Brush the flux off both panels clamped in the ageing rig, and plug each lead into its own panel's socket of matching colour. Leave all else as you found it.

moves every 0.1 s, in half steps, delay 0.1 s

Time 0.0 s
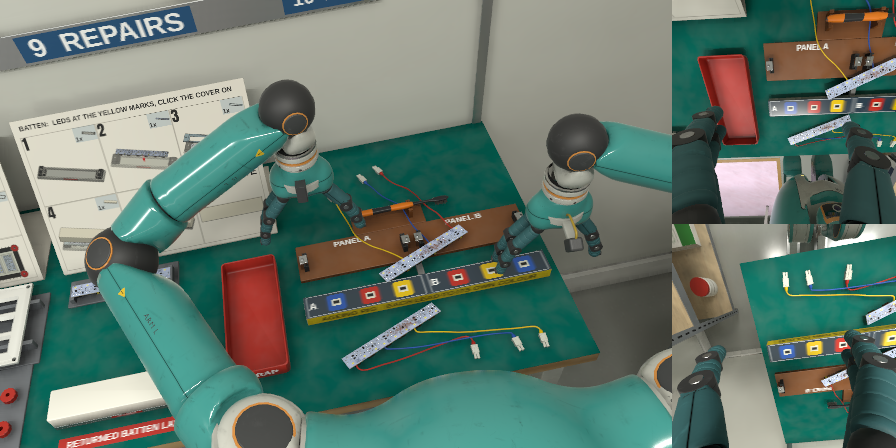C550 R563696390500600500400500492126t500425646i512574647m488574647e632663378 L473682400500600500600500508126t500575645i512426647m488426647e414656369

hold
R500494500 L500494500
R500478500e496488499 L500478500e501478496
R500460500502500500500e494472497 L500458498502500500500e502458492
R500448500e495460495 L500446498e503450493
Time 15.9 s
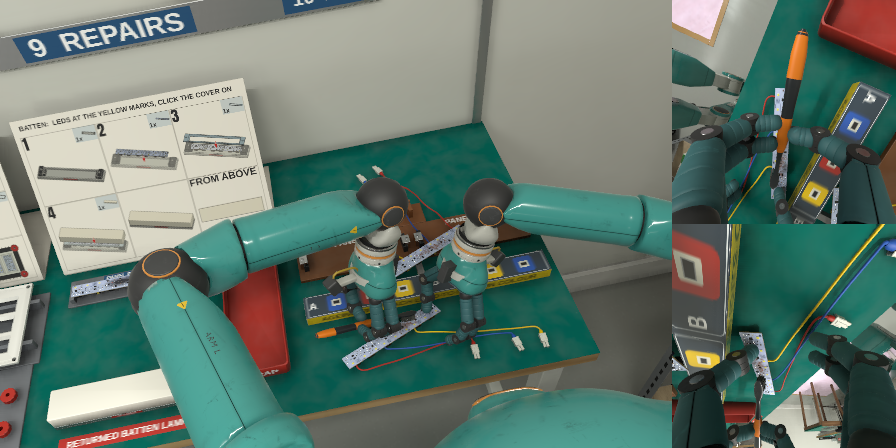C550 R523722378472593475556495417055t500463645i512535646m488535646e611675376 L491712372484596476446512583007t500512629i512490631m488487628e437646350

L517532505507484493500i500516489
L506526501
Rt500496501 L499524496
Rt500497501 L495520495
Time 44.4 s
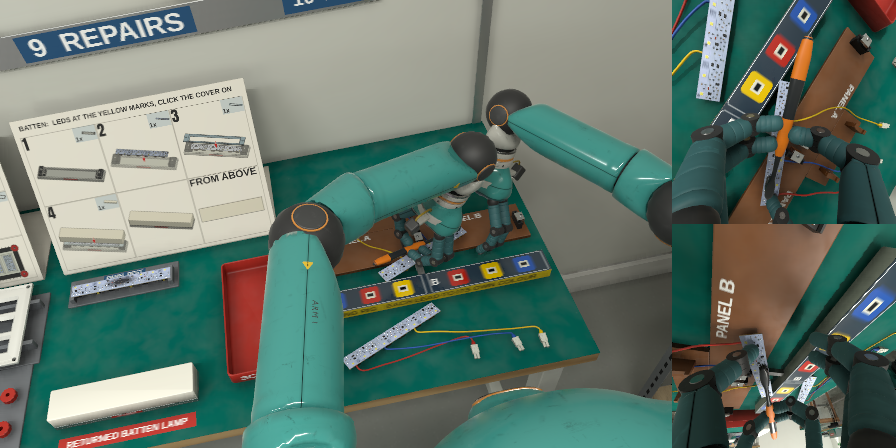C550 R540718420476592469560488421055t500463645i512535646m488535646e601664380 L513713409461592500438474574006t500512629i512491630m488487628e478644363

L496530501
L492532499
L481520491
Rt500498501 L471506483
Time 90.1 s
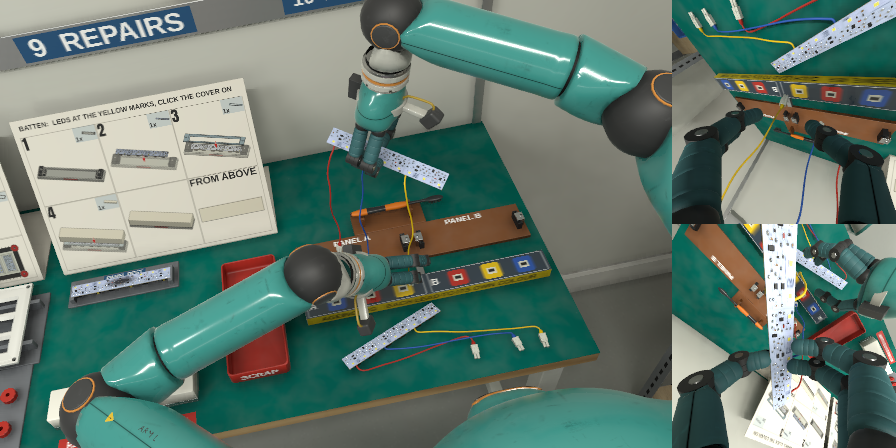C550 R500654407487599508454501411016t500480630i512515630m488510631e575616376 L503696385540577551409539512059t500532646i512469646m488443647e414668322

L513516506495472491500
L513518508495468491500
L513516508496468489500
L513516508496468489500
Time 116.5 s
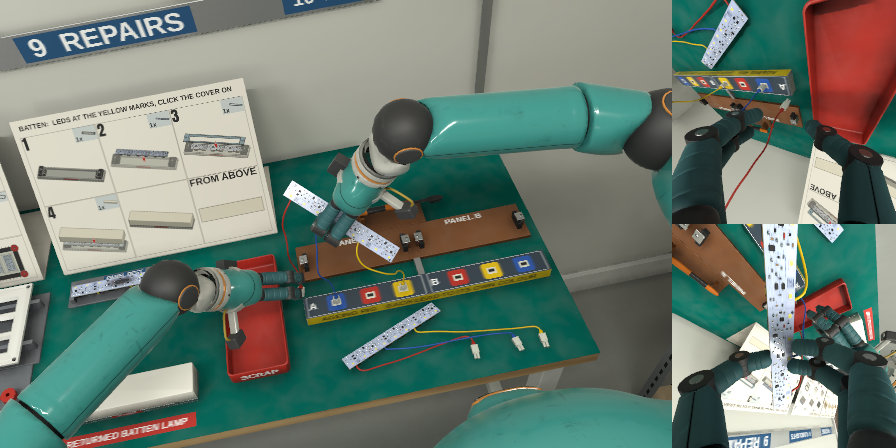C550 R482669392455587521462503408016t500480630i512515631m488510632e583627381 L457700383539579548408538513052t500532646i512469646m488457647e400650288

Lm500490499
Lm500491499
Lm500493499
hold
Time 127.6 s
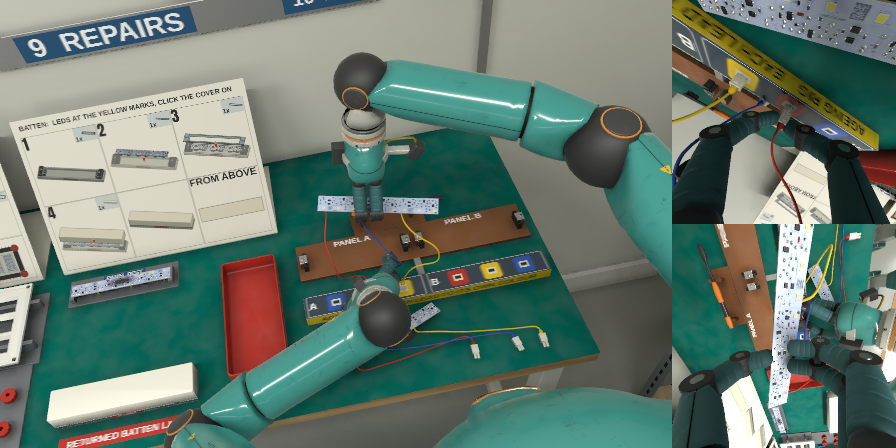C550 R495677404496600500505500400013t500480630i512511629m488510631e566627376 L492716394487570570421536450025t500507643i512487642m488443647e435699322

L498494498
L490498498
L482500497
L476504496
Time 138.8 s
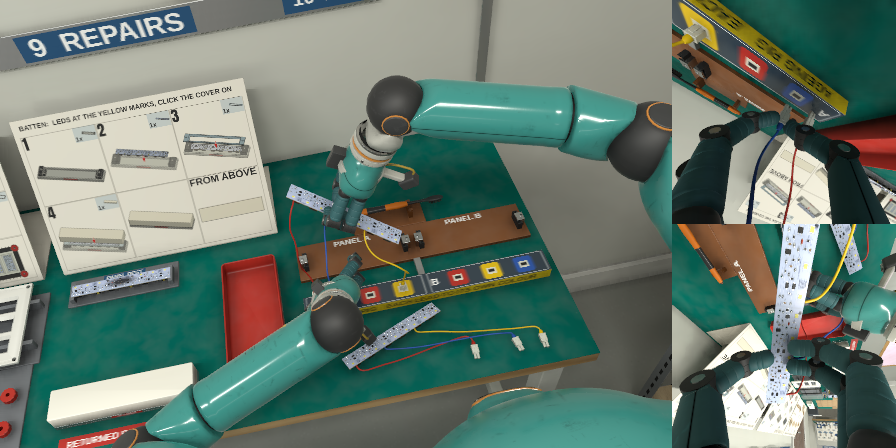C550 R483674399459591510492508401012t500482630i512511629m488509631e580631381 L477712391489569571422538450025t500508643i512488641m488442647e421691313

L500500500500500500500
hold
hold
L500510500499498504500
L502518498499496506500
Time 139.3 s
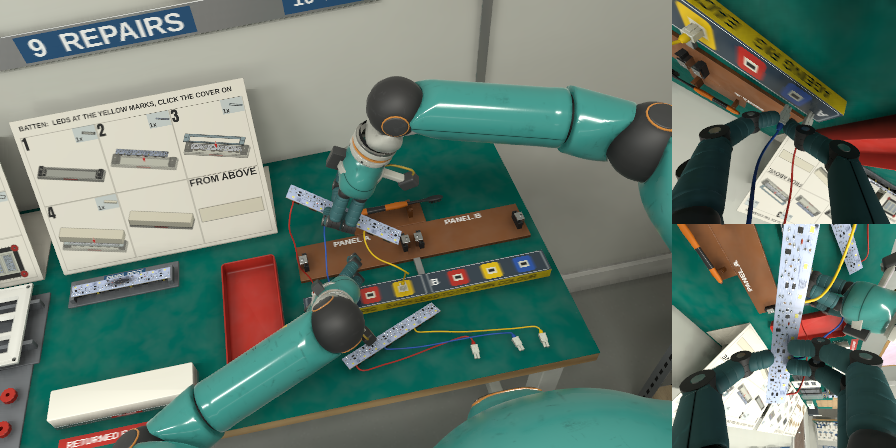C550 R483673399459590511492508401012t500482630i512511629m488509631e580631381 L477712391488570571422538450025t500508643i512488641m488442647e421691313

L502518498499496504500
L500512498
L498510500
L500508500
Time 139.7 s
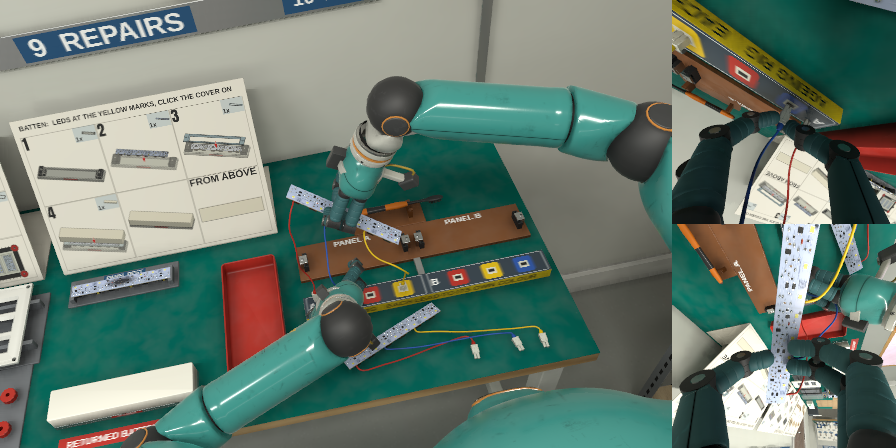C550 R483673399459590511492508401012t500482630i512511629m488509631e580631381 L477716391484569570422535448025t500508643i512488641m488442647e423693314

L500508500
L500508500
hold
hold
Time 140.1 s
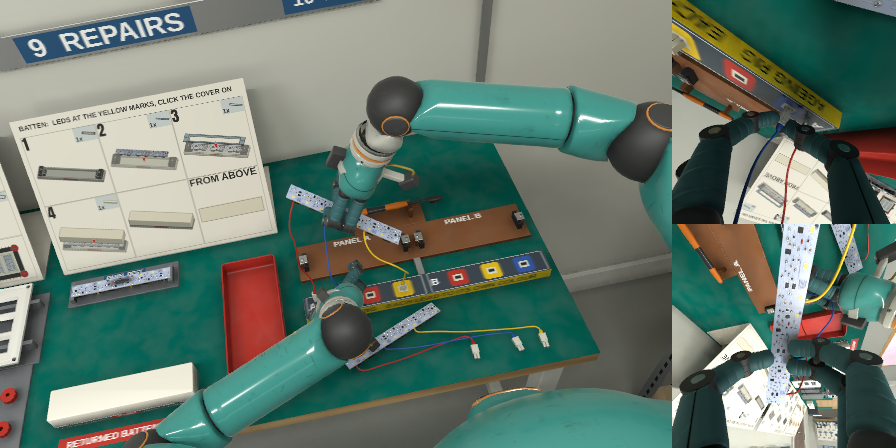C550 R483673399459590511492508401012t500482630i512511629m488509631e580631381 L477717391484569570422535448025t500507643i512487642m488442647e423693313

hold
L502506500
L502508500
L500510500
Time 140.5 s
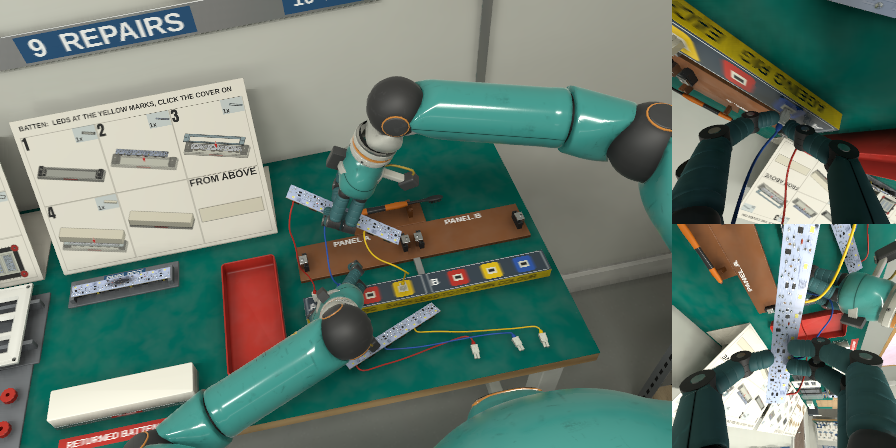C550 R483673399459590511492508401012t500482630i512511629m488509631e580631381 L477718391484569570422535448025t500507643i512487642m488442647e423694313

L500512500
L500512500
L500514500
hold
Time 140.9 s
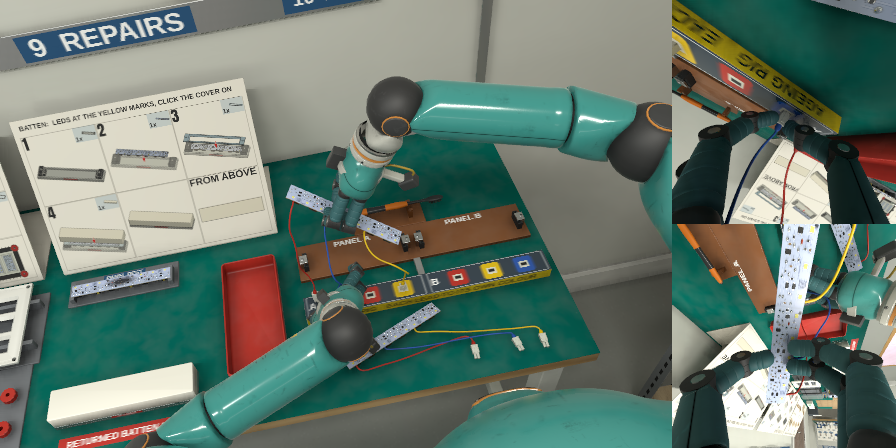C550 R483673399459590511492508401012t500482630i512511629m488509631e580631381 L477719391484569571422536448025t500506642i512487642m488442647e423694312

hold
L500506498t500496498i500507497
R500500502 L500502500t500499499i500503499
L500500500t500501500i500499500m500499500
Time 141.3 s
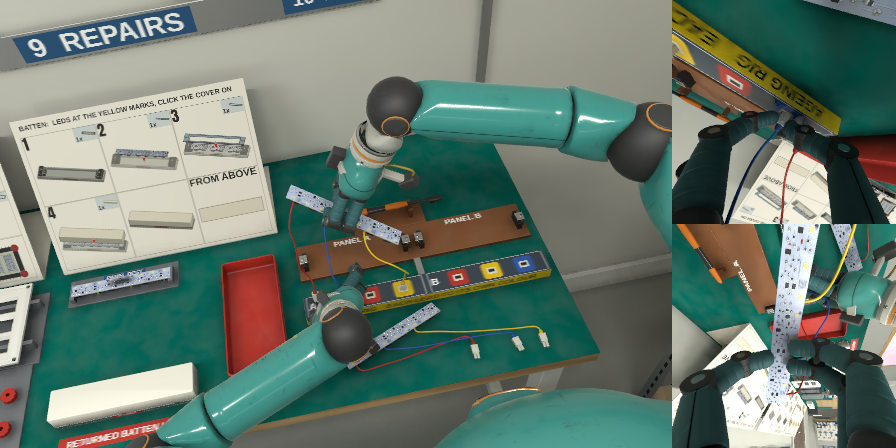C550 R483673399459590511492508401012t500482630i512511629m488509631e580631381 L477719391484569571422536448025t500506642i512486642m488442647e423694312

L500496500t500502500i500498500m500497500
L500494500t500503500i500497500m500496500
L502492498m500498500
L504490491t500502500i500498500m500502500
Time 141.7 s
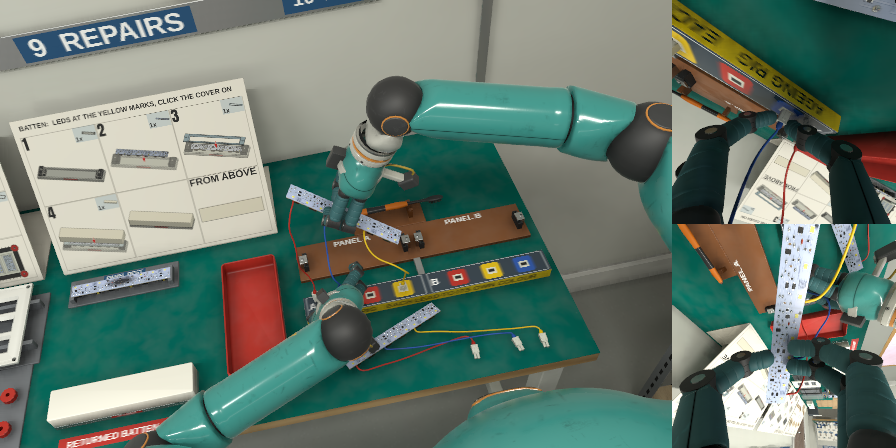C550 R483673399459590511492508401012t500482630i512511629m488509631e580631381 L477718391484570570422535448031t500510643i512484642m488440647e423694313

L504492480t500508501i500493502m500505500
L503492470498502500500t500510502i500492503m500506500
L507490463496508497500t500517502i500491503m500507500
L505488462491516494500t500515502i500492503m500507500
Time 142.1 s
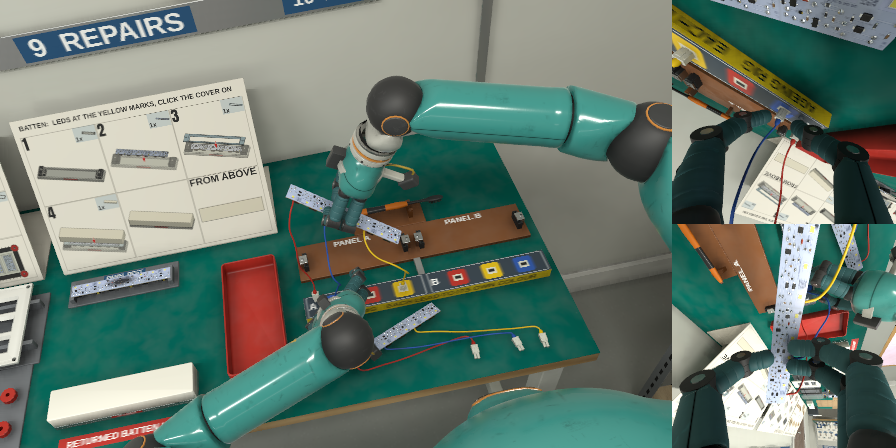C550 R483673399459590511492508401012t500482630i512511629m488509631e580631381 L478716385486570570422535449040t500518644i512477644m488444647e423694312

L500488465483524491500m500507500e458458474
R499500496 L498488467481530491500i500496501m500507500
R498500489 L495488469481532491500t500503500m500507500
R499500484 L487488469483532491500m500507500
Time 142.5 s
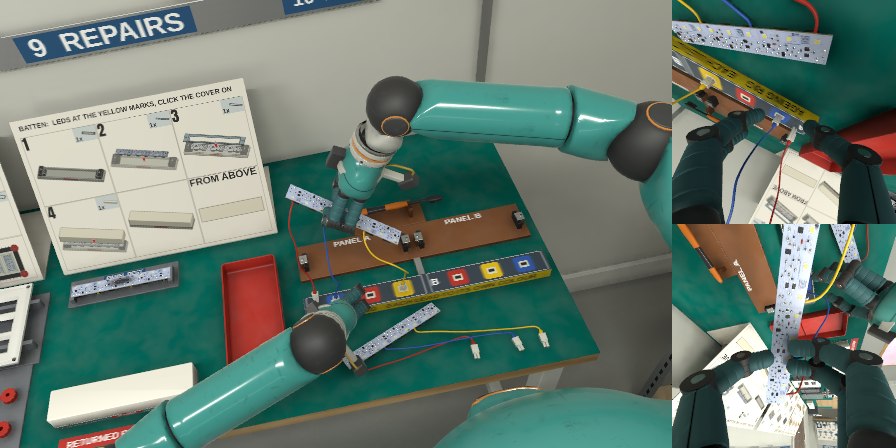C550 R483673399459590511492508401012t500482630i512511629m488509631e580631381 L479714377503578562415535460051t500530645i512471646m488452647e415686306

R500496480502500502500 L474484473487532494500m500507500
R499494473501502504500 L459478480490534498500m500508500
R497494469e506488499 L446474486494534499500m500508500
R496494467500500502500 L437466491500526498500m500508500
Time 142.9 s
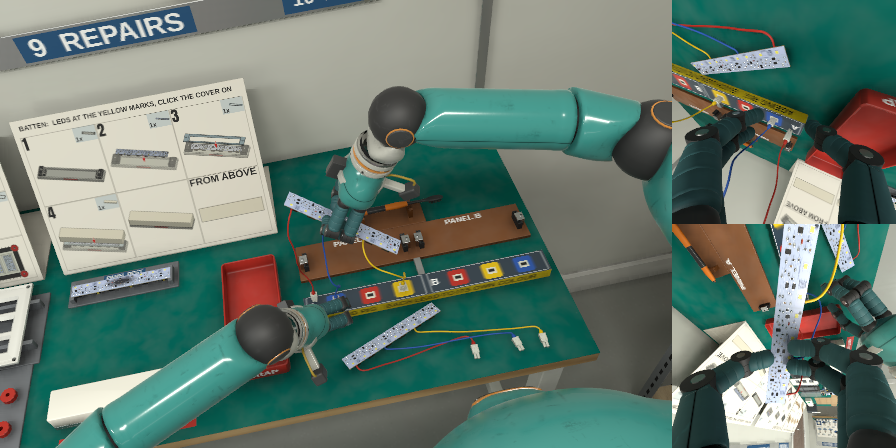C550 R482673393457590511491509401012t500482630i512511629m488509631e581631381 L472709372520583552408535480049t500532645i512470646m488461647e404670296

R496494467502500502500 L434462494504518499500m500507500
R497494471501502504500 L445468498506510499500m500505500
R498494477 L461478501507504497500
R497496483 L482490501502502498500m500502500
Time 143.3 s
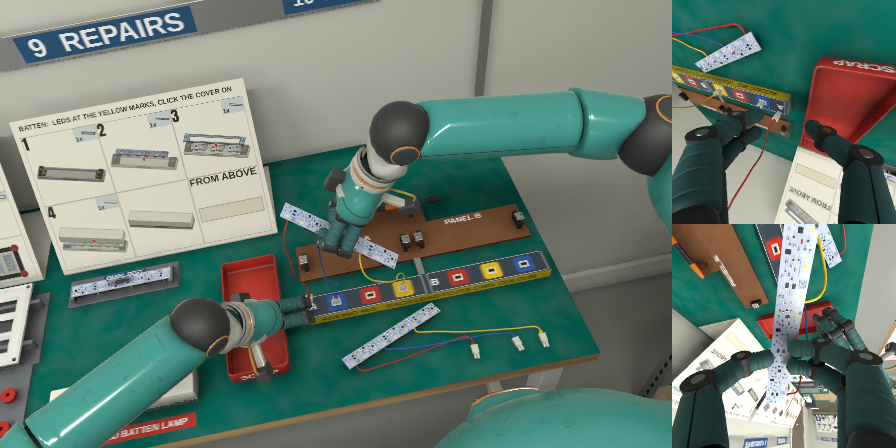C550 R482671387455588513490509401012t500482630i512511629m488509631e582629381 L459702371527581552407536492046t500532645i512470646m488468647e399648282

R498498487 L494496501
R499500494
hold
hold
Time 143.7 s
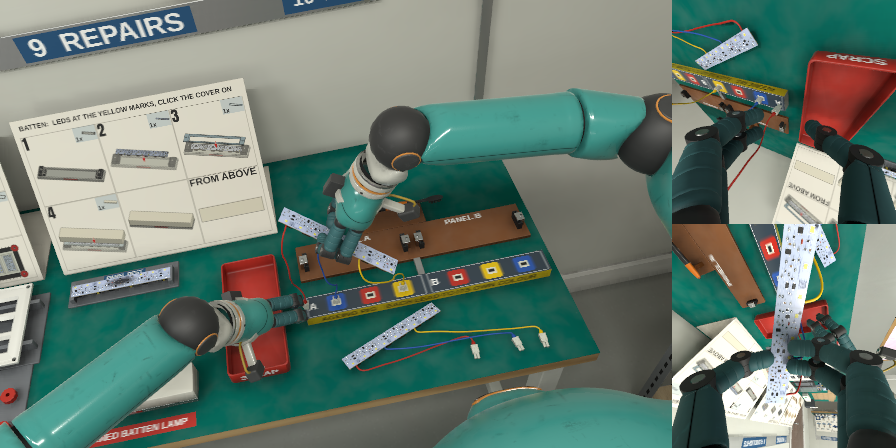C550 R481671385455588513490509401012t500482630i512511629m488509631e582628381 L458701371528581552407537493045t500532645i512470646m488469647e399644280

Li500499500m500493500
Lm500490501
Lm500490501
Lm500490500
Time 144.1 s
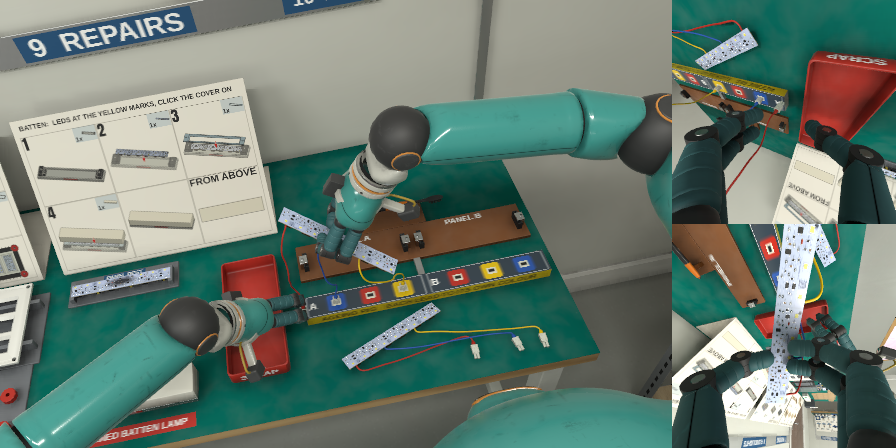C550 R481671385455588512490509401012t500482630i512511629m488509631e582628381 L458701371528581552407537493048t500532645i512470646m488463647e399644280

Lm500490500
Lm500490499
Lm500490499
Lm500490499
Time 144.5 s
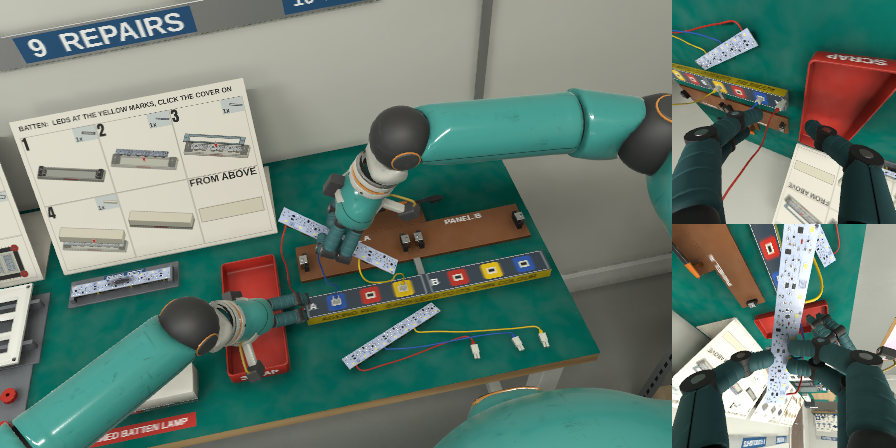C550 R481671385455588512490509401012t500482630i512511629m488509631e582628381 L458701371528581552407537493054t500532645i512469646m488452647e399644280

hold
Lm500495500
hold
hold
